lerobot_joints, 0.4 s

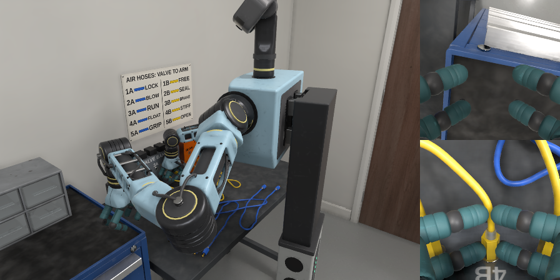R joints 43 22 -62 72 44 -79 -37, 514 -135 858, 9 -2 -100, 18 98 0, 1, tips 19 -9 110, 19 8 109, -19 12 108, -19 -11 107. L joints -39 64 33 135 69 -97 -62, 301 372 1030, 0 0 -100, 0 100 0, 34, tips 19 25 110, 19 -25 109, -19 -25 109, -19 25 110. Torso joints 832. Base. Camera -224 859 1549, 44 -82 -37, -89 -46 -2
{"right_j1.pos": 43.1, "right_j2.pos": 22.4, "right_j3.pos": -62.4, "right_j4.pos": 72.5, "right_j5.pos": 43.5, "right_j6.pos": -78.9, "right_j7.pos": -36.8, "right_grip.pos": 1, "right_thumb_x.pos": 18.5, "right_thumb_y.pos": -8.5, "right_thumb_z.pos": 109.7, "right_index_x.pos": 18.6, "right_index_y.pos": 8.5, "right_index_z.pos": 108.7, "right_middle_x.pos": -18.6, "right_middle_y.pos": 12.3, "right_middle_z.pos": 107.5, "right_ring_x.pos": -18.6, "right_ring_y.pos": -11.4, "right_ring_z.pos": 106.7, "left_j1.pos": -39.4, "left_j2.pos": 64.2, "left_j3.pos": 32.7, "left_j4.pos": 134.8, "left_j5.pos": 69.2, "left_j6.pos": -97.0, "left_j7.pos": -61.8, "left_grip.pos": 30, "left_thumb_x.pos": 18.6, "left_thumb_y.pos": 25.1, "left_thumb_z.pos": 109.6, "left_index_x.pos": 18.6, "left_index_y.pos": -25.1, "left_index_z.pos": 109.4, "left_middle_x.pos": -18.6, "left_middle_y.pos": -25.1, "left_middle_z.pos": 109.4, "left_ring_x.pos": -18.6, "left_ring_y.pos": 25.1, "left_ring_z.pos": 109.5, "t1.pos": 831.7, "forward.pos": 0.0, "left.pos": 0.0, "turn_left.pos": 0.0}

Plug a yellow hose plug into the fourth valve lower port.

{"right_j1.pos": 42.5, "right_j2.pos": 23.2, "right_j3.pos": -62.4, "right_j4.pos": 74.4, "right_j5.pos": 43.2, "right_j6.pos": -79.4, "right_j7.pos": -35.7, "right_grip.pos": 0, "right_thumb_x.pos": 18.5, "right_thumb_y.pos": -5.2, "right_thumb_z.pos": 107.0, "right_index_x.pos": 18.6, "right_index_y.pos": 4.7, "right_index_z.pos": 106.1, "right_middle_x.pos": -18.6, "right_middle_y.pos": 10.5, "right_middle_z.pos": 106.9, "right_ring_x.pos": -18.6, "right_ring_y.pos": -10.3, "right_ring_z.pos": 106.6, "left_j1.pos": -39.5, "left_j2.pos": 64.1, "left_j3.pos": 32.8, "left_j4.pos": 134.9, "left_j5.pos": 69.1, "left_j6.pos": -97.1, "left_j7.pos": -61.9, "left_grip.pos": 31, "left_thumb_x.pos": 18.6, "left_thumb_y.pos": 25.6, "left_thumb_z.pos": 109.5, "left_index_x.pos": 18.6, "left_index_y.pos": -25.5, "left_index_z.pos": 109.5, "left_middle_x.pos": -18.6, "left_middle_y.pos": -25.8, "left_middle_z.pos": 109.8, "left_ring_x.pos": -18.6, "left_ring_y.pos": 25.7, "left_ring_z.pos": 109.8, "t1.pos": 831.7, "forward.pos": 0.2, "left.pos": 0.0, "turn_left.pos": 0.0}
